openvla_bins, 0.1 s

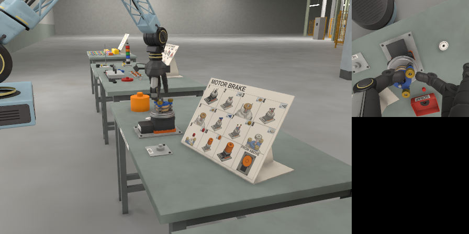R -90 -88 1437, 0 96 28, 10 -28 96, 22, tips 0 -24 158, 30 125 157, 0 21 160, -30 124 157. Base. Camera 472, 0 -96 -28

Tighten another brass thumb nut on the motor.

128 128 128 128 117 125 38 128 128 128 128 128 128 128 128 128 128 128 128 128 128 128
